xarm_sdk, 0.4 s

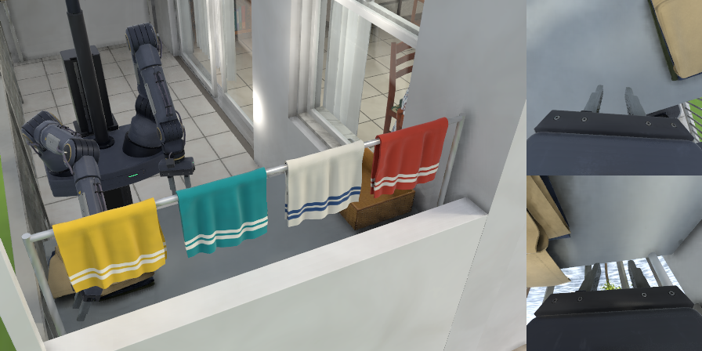R 689 -244 861, 13 -49 -86, 99 7 11, 50. L 440 170 982, 26 -1 -97, -48 -87 -12, 40. Base. Camera 1858 -194 2143, -72 34 -60, 43 90 0
right.set_servo_cartesian([689.4, -244.5, 860.6, 172.4, 29.9, 90.0])
right.set_gripper_position(384)
left.set_servo_cartesian([440.0, 170.5, 981.6, -172.7, -13.3, -30.5])
left.set_gripper_position(307)
base.move(0.0, 0.0, 0.0)

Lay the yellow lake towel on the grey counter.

right.set_servo_cartesian([672.4, -243.5, 860.7, 172.4, 29.9, 90.0])
left.set_servo_cartesian([440.4, 170.5, 981.4, -172.7, -13.3, -30.5])
base.move(16.0, 0.0, -0.1)
